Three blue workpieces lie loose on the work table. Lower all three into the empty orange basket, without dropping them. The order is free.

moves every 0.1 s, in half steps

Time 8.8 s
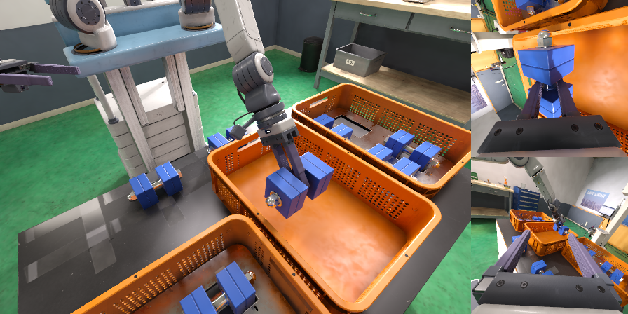C543 R409547366600508494496483402080e356472385 L537596322537576447456565562027e494505412

L609576503
L585596502
L562610502
L534612501
L515600500500500500500
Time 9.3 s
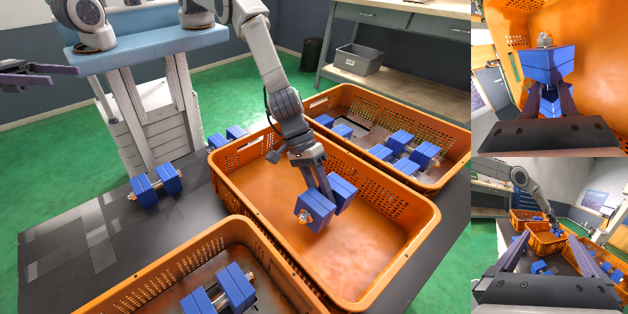C543 R409548366600508494496483402080e356472385 L554615323538575446456566562027e503527412

L503578499
L498558499
L498538499
L498524499
L501512498
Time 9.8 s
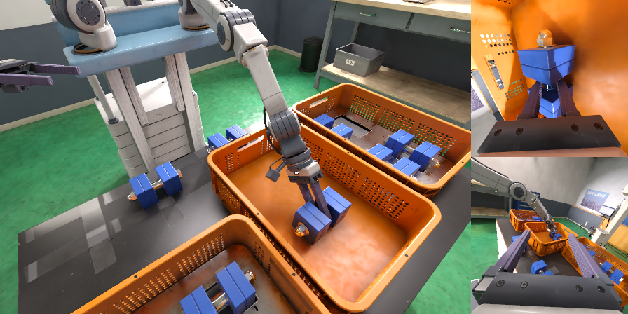C543 R409548366600508494496483402080e356472385 L554628323538576447456565562027e503541413

hold
L500502500
hold
hold
L499504502502500501519
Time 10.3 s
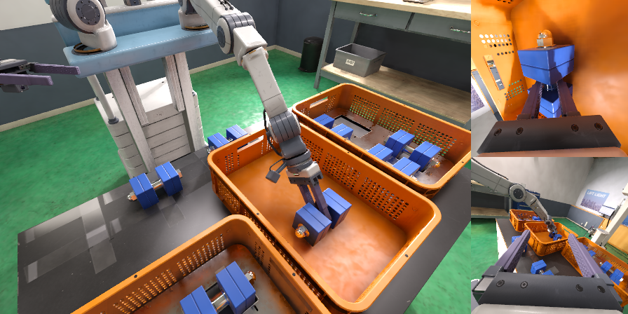C543 R409548366600508494496483402080e356472385 L555628322538575446457566561028e503543413

hold
hold
L499500502500500500500
L498496506
L494486510
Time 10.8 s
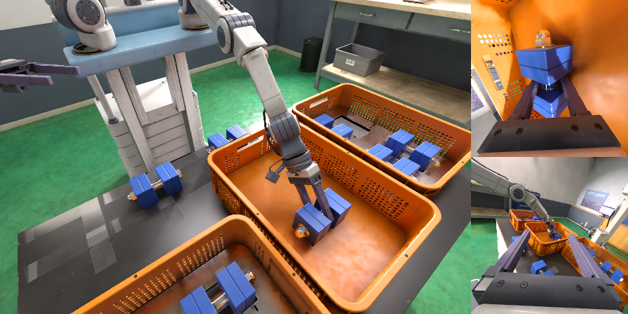C543 R409548366600508494496483402080e356472385 L554628323538576447456566562046e503543413

L490474515
L485468520
L483456521
L484436519500500500500
L479418524
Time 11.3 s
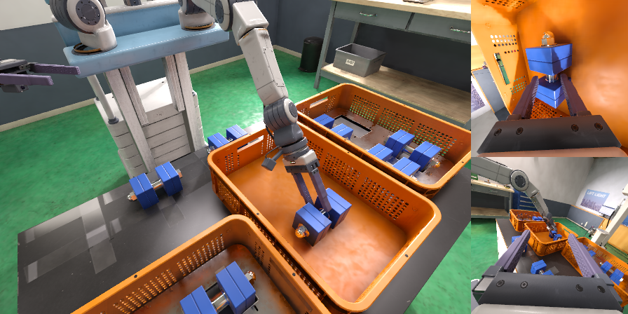C543 R409548366600508494496483402080e356472385 L552620326538575446457566562046e503528412

L470412537503500503500
L458418554507500505500
L445432571510500506500
L436442582510498506500
L431448591511498505500
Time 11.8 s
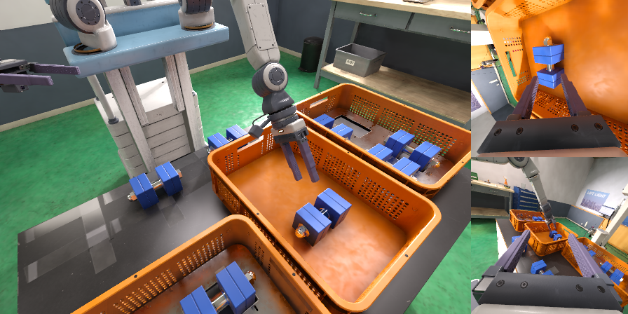C543 R409548366600508494496483402080e356472385 L543604338536579450454561565046e500503415

L427450595509498504500
L422452602509498504500
L418456607509500506500
L415464612509500506500
L414474616509500506500
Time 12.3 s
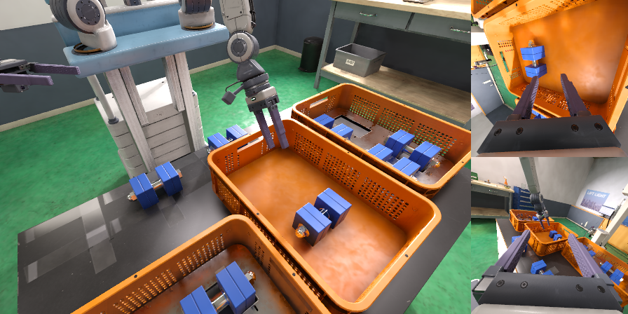C543 R409547366600508494496483402080e356472385 L527595358533583455452556568046e492482423

L409486616509500506500
L409496616508500507500
L409504616510500508500
L410512615510500508500
L410518615510500508500
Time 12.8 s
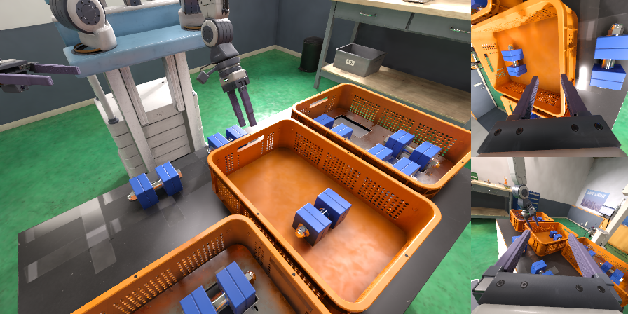C543 R409547366600508494496483402080e356472385 L508595382529587460450550571046e484471430

L411528613508500507500
L414536612508500507500
L427550595508502507500
L445562572509502506500
L467560545
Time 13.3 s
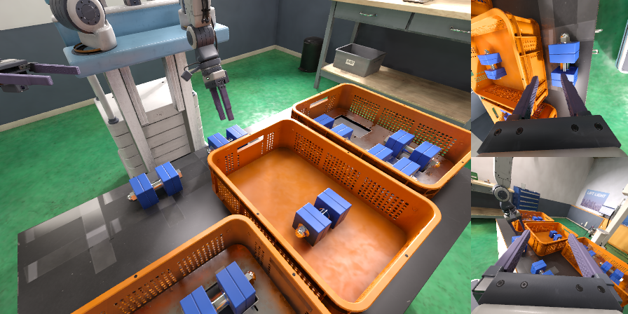C543 R409547366600508494496483402080e356472385 L493604401525590464448544574046e477472427

L481548525
L494528510
L498514504
hold
hold
L500500500
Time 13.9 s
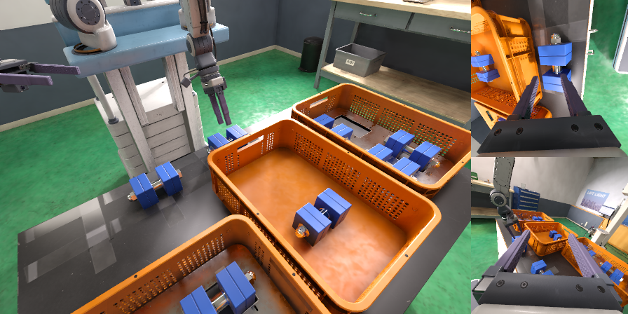C543 R409547366600508494496483402080e356472385 L491609403525590465448543574046e476478422

hold
L500504500
L501526498
L500552496500498500500
L502574496
L502584494
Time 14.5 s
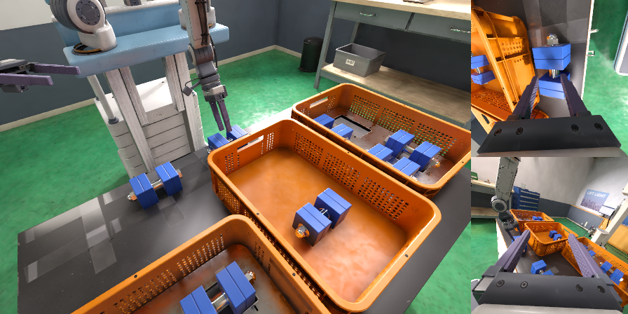C543 R409547366600508494496483402080e356472385 L492617402525591466448543574046e477484417

L506578490
L510566487
L510550485
L509538489
L506526490
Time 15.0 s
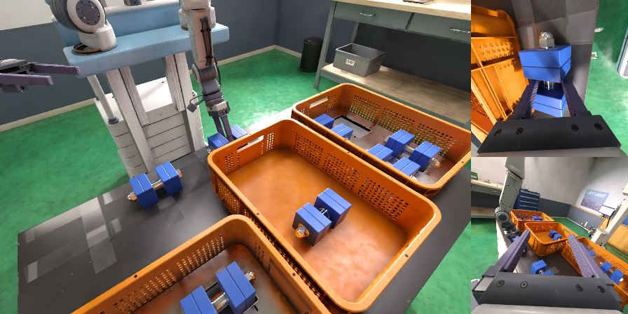C543 R409547366600508494496483402080e356472385 L493629400525590466448543574046e479498411

L505518493
hold
L501506498
hold
L500500500500500500460
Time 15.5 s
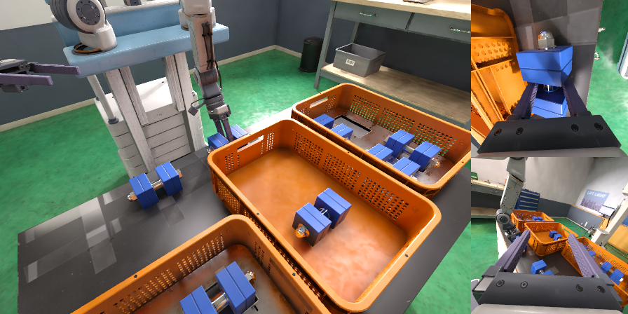C543 R409547366600508494496483402080e356472385 L494631399525590465448543574045e480501410

L500500500500500500460
L500500500500500500469
hold
L500494500
L500470500
L501442498
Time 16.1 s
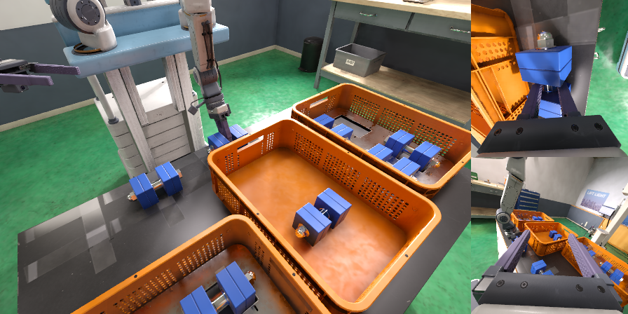C543 R409548366600508494496483402080e356472385 L494629399525591466448542574027e480500410

L502410496
L504392495
L505386493
L507392494499500502500
L504424495
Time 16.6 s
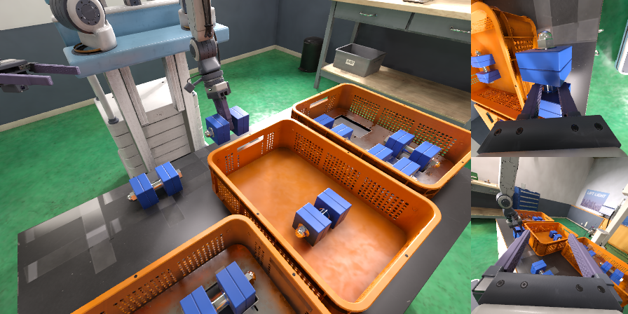C543 R409547366600508494496483402080e356472385 L495609398524591466447542574027e479479421

hold
L500484500
hold
hold
hold
L508460490497502501500
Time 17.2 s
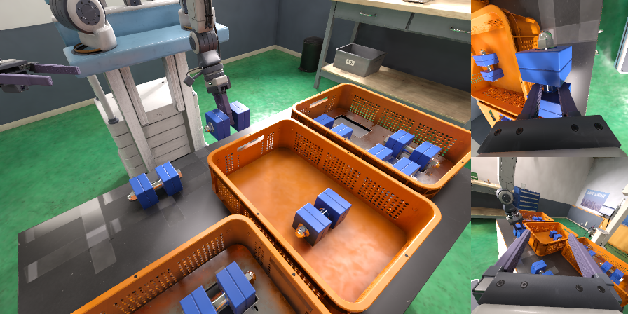C543 R409547366600508494496483402080e356472385 L495606398524591466447542574027e479474425

L518426477497502503500
L537406452494504504500
L552412431493504506500
L569438411493506508500
L576462404494504509500
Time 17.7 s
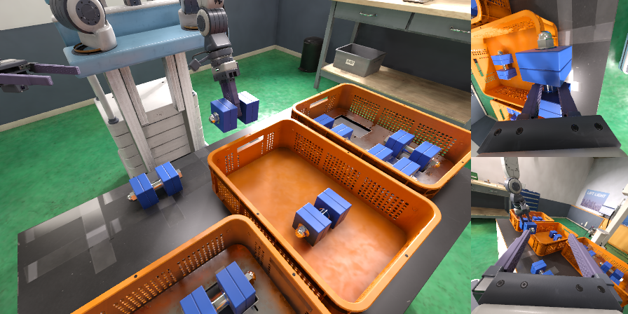C543 R409547366600508494496483402080e356472385 L502591388520590462448543574027e482465436

L568482418
L551492439498502504500
L535494456
L530496463
L528498464499500502500
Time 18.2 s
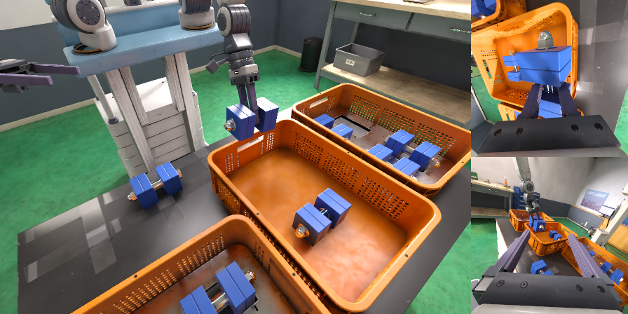C543 R409548366600508494496483402080e356472385 L513590375517590461448542574027e489469434

L530500463
L543510446503498499500
L560520427504498495500
L573540415506496491500
L577558412504494491500
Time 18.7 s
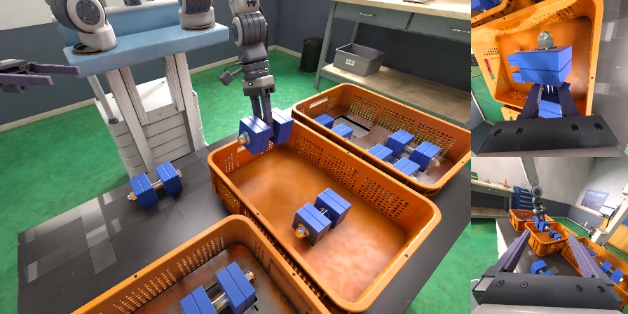C543 R409548366600508494496483402080e356472385 L522593363517591463447540575027e493477428

L575576416502494490500
L569588420501496492500
L565596425501498492500
L559600429
L547600443
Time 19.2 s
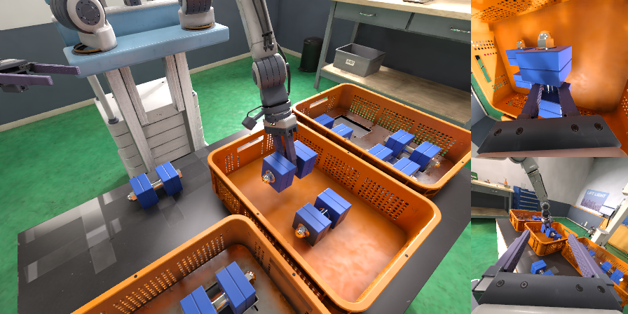C543 R409548366600508494496483402080e356472385 L537611347524591466447541574027e500502416

L534596460499500497500
L519580475
L509562489
L502540494
L501526498498500499500
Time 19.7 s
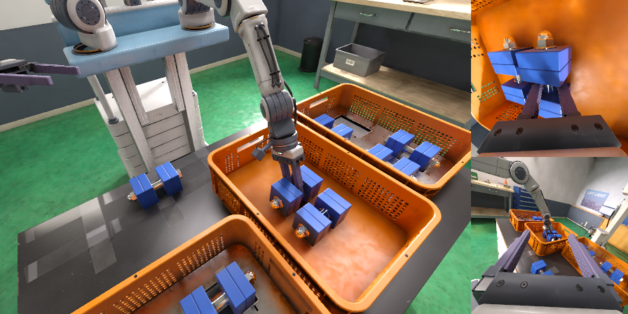C543 R409547366600508494496483402080e356472385 L541628341525591466448542574027e503521412

L499514497
L498506499
hold
hold
L499502502500500500519
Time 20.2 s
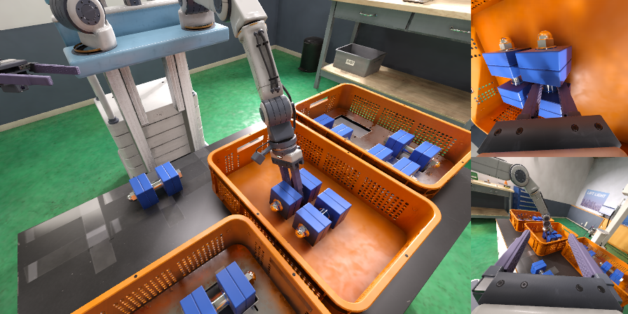C543 R409547366600508494496483402080e356472385 L541630341525590465448543574027e503522412

hold
hold
hold
R502504501503498503466 L496490505
R506512500511490511500 L490462513
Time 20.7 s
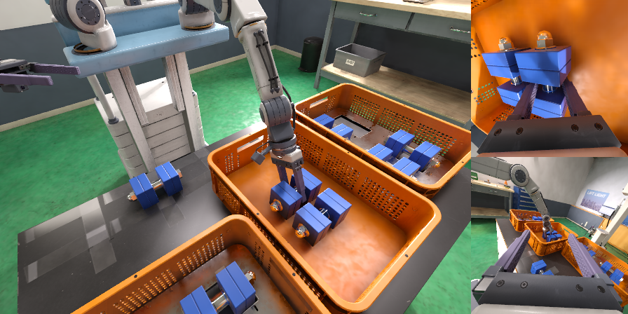C543 R409548366600508494496483402068e356472385 L541630341525590465448543574046e503522412

R512522503518482520500 L487426521
R516530504524476527500 L493398523
R517534505526474532500 L509388530
R516536502525474534500 L537398547501500498500
R516538502524474538500 L562414566500500496500
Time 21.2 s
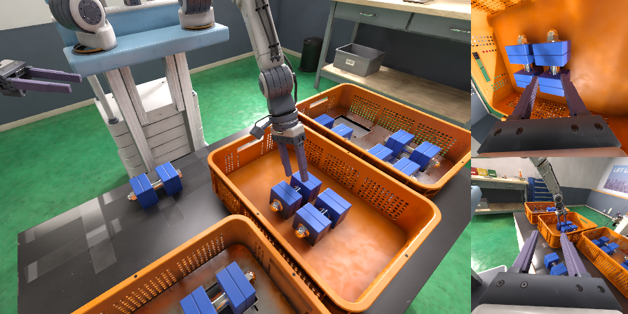C543 R412553367596525512512499401046e364470383 L542612346525590465448543574046e502503416

R516538502521474539500 L577426581500502496500
R516538504518474540500 L582432585499502493500
R514538503516476541500 L586434587499500491500
R514540502515476543500 L586436587499500491500
R514540502512476544500 L586436587499500491500
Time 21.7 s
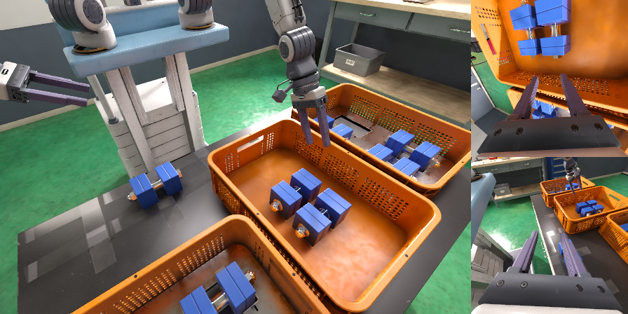C543 R415561368582547533528518406046e374468380 L558597363530588464451547574046e509488428

R515540500508478544500 L583436583501500492500
R513540499505478545500 L575442576501500492500
R514542497501478546500 L559454561501500492500
R514544497498478547500 L538472539
R515544495494480547500
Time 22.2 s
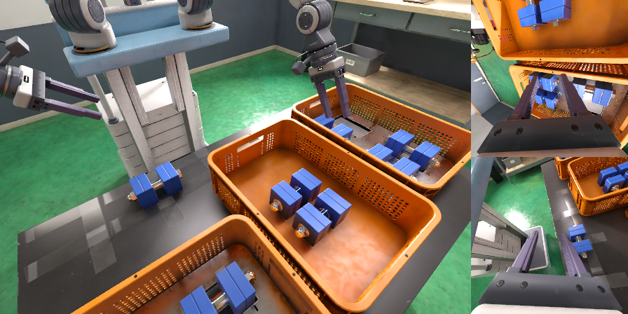C543 R418570367557568546534531411046e386467379 L572587377534587464454549574046e514480438

R513544495490480546500
R514544493485480543500
R515546491481480542500
R517546490475482540500
R518548488470482537500
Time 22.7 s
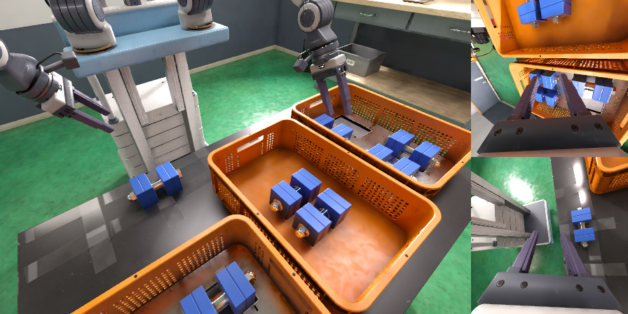C543 R421579366527586544536533413046e399466380 L573586378535587464454549574046e514480439

R519548486467482534500
R521548485462482530500
R524550484458484524500
R525550482456484517500
R527550481455484510500
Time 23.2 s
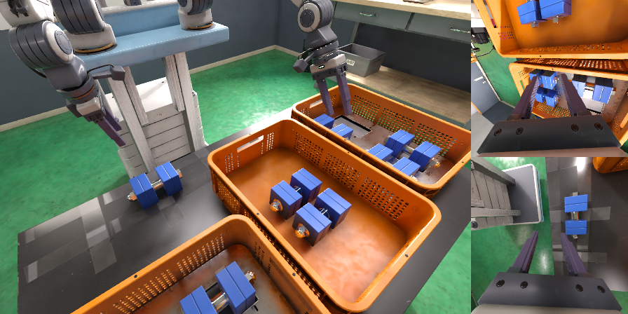C543 R425589363504598521541518411046e410465384 L573586378535587464454549574046e514480439

R530550480454484503500
R532548481452484496500
R534548481453484489500
R534546481454484486500
R535544482456484480500
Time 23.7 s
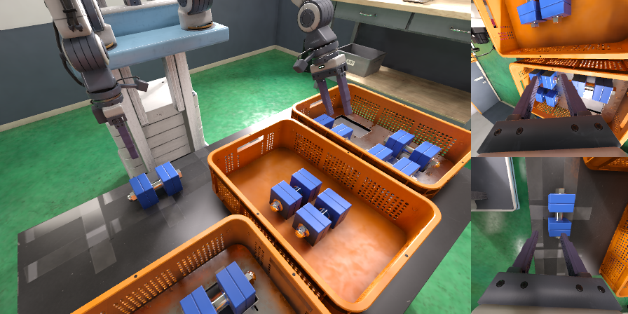C543 R431599359506599490551488415046e417467385 L573586378535587464454549574046e514480439

R535542484462486478500
R536538486470488477500
R532534491480490481500
R524526495
R515520495
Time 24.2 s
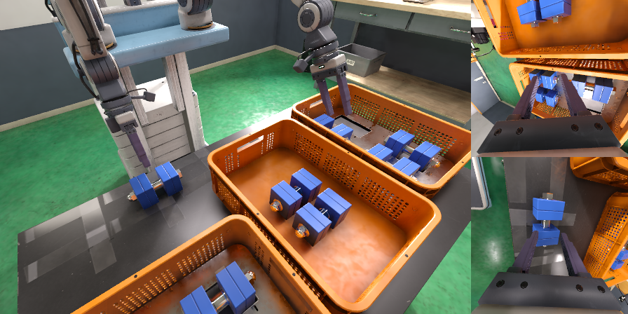C543 R438607356520594472555465424046e423475379 L573586378535587464454549574046e514480439

hold
R503506499498500499500
hold
hold
hold
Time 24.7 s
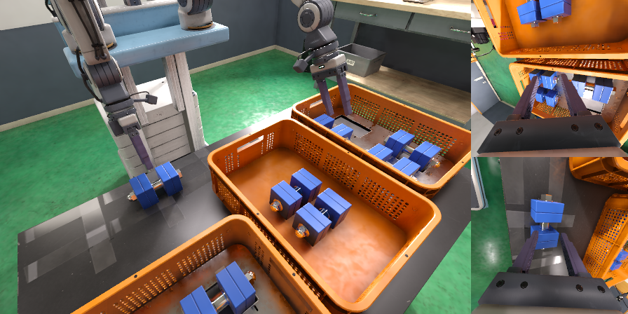C543 R439609356521593470554464424046e424476378 L573586378535587464454549574046e514480439

R503532499500502500500
R506564496500504500500
R508592490
R509596489
R508582486
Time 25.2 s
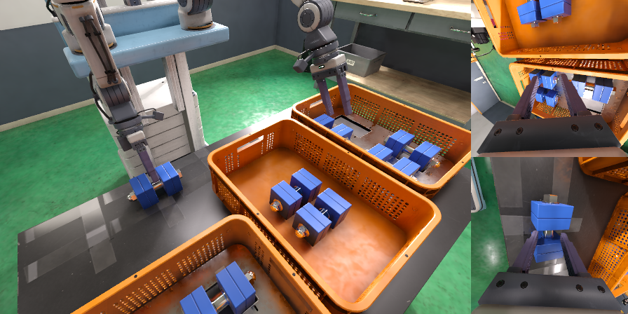C543 R440622354520593470553464423046e429488371 L573586378535587464454549574046e514480439

R510564487
R506544490
R506530491
hold
hold
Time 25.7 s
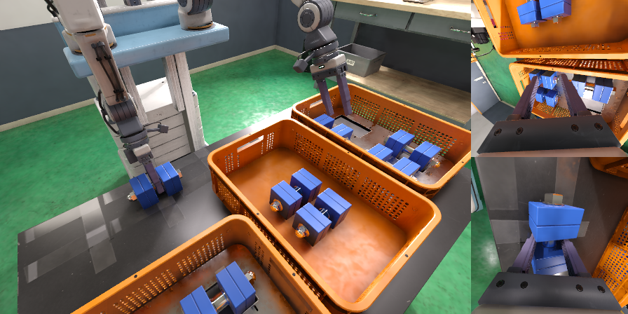C543 R441630352520593470553464423046e431498367 L573586378535587464454549574046e514480439

hold
R500500500500500500460
R500500500500500500460
R500500500500500500463
hold
R500496500
R502470501
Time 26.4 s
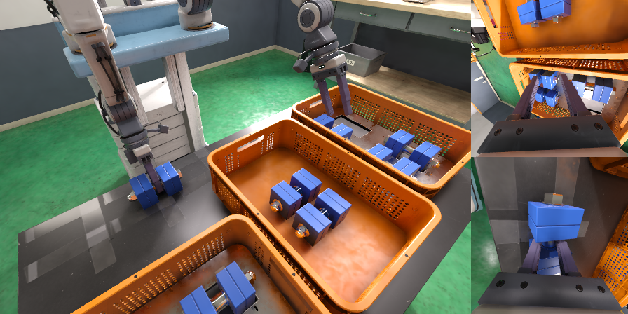C543 R441630352520593470553464423027e431498367 L573586378535587464454549574046e514480439

R508438501
R522404500 L500498500
R533386503
R544382503501498498500
R548392504502498496500
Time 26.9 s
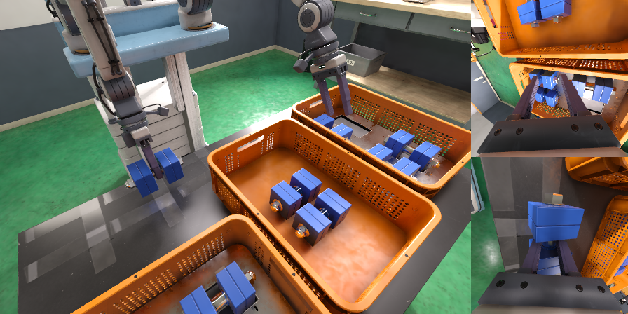C543 R446614353521593470553464423027e430481377 L573586378535587464454549574046e514480439

R537424504
R521458502
hold
hold
hold
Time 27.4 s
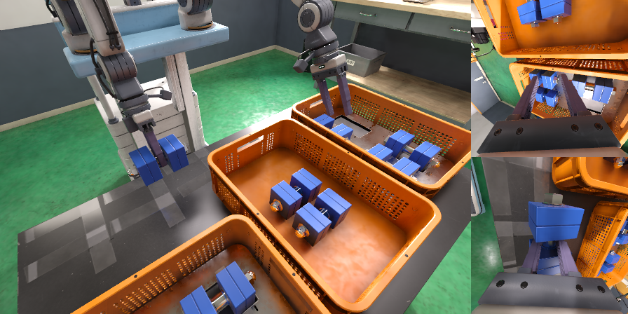C543 R450604353522593471553464423027e428474383 L573586378535587464454549574046e514480439

R523464501503500499500
R550434503503498497500
R585414504505498498500
R607418509505498498500
R617440509504498500500
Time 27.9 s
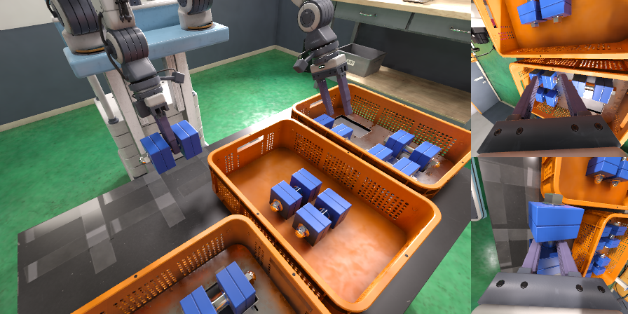C543 R464592354523594475553466423027e428467392 L573586378535587464454549574046e514480439

R619462510502498501500
R622480509498500504500
R631490508494502504500
R640496507492502503500
R644500507491502501500
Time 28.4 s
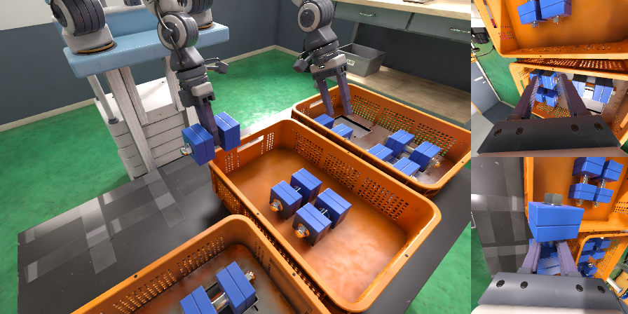C543 R490590356521594473554466423027e439471398 L573586378535587464454549574046e514480439

R643514509
R639532509494502500500
R626558508
R613582509
R597602507
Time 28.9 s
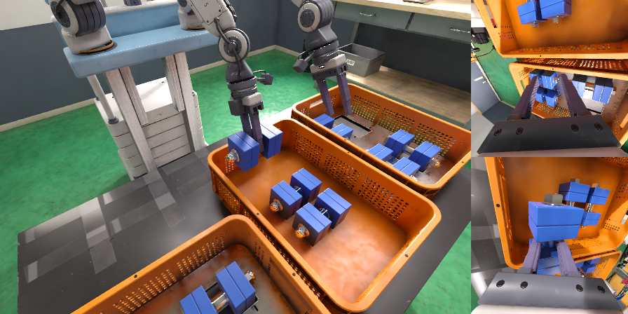C543 R517600357520593471554464423027e455487400 L573586378535587464454549574046e514480439

R583616508499498497500
R567618506
R550616505
R532598502
R515578500
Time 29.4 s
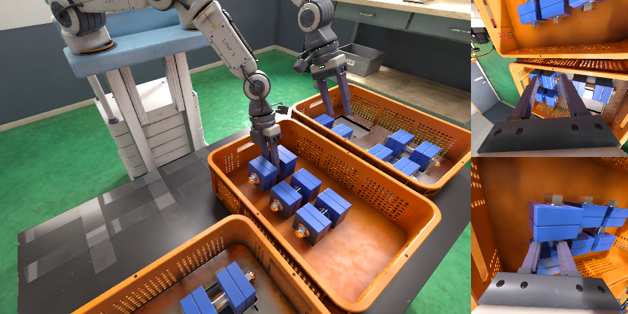C543 R528623358521593470554464424027e466512400 L573586378535587464454549574046e514480439

R506552500
R502534501
R500520500
hold
hold
hold
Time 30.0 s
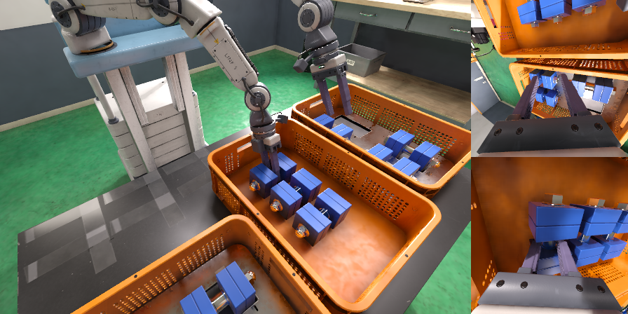C543 R529629358521593471554464424027e467520399 L573586378535587464454549574046e514480439

R498506499500500500519
hold
hold
hold
R499494502
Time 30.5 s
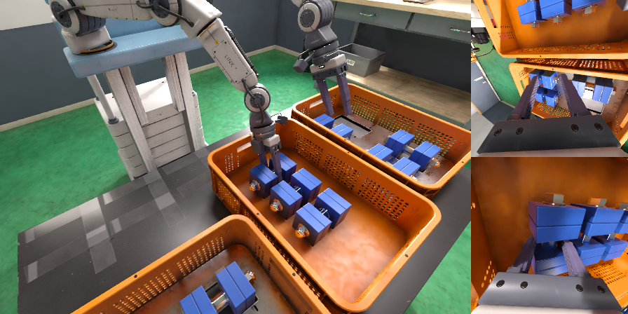C543 R529630358521593471554464424046e467520399 L573586378535587464454549574046e514480439

R494470509
R490438515
R487404516
R485386516
R474378517
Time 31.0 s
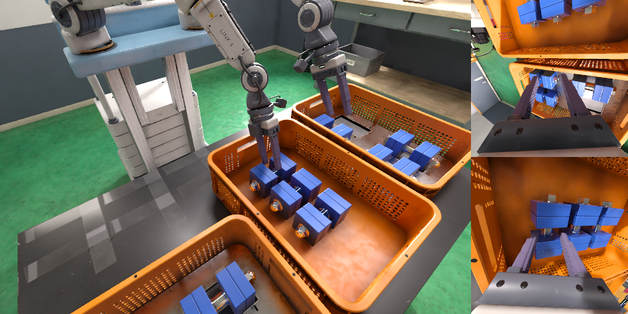C543 R527615361522593470554463424046e465507401 L573586378535587464454549574046e514480439

R460380523
R445386529
R437392533
R436400535
R442412530
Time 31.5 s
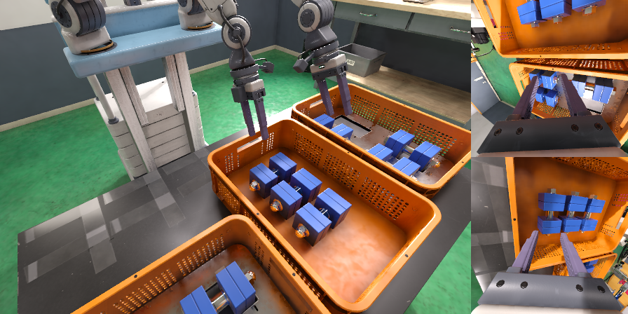C543 R516592367522593470554463424046e456483406 L573586378535587464454549574046e514480439

R459440522
hold
hold
hold
R500498500
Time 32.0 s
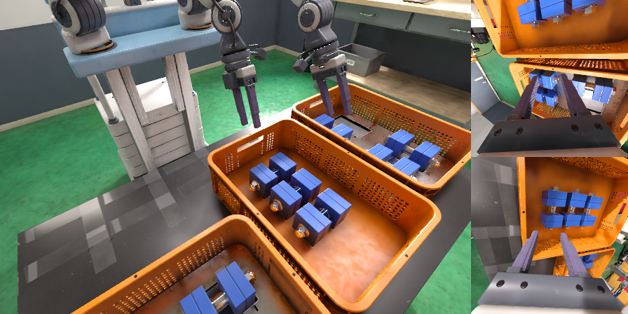C543 R512586369521593471554464424046e450476408 L573586378535587464454549574046e514480439

hold
hold
hold
hold
hold
